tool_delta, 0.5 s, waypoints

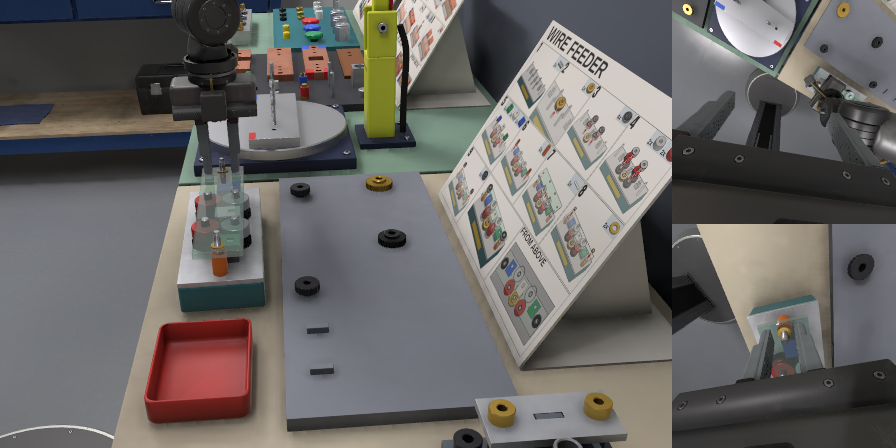R -168 410 962, 1 100 0, 99 -1 11, 26. L -175 57 1118, 0 100 0, 38 0 -93, 110. Camera 504, -1 47 88, 100 2 0

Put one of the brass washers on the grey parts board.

R500501500500500500494 L500500500
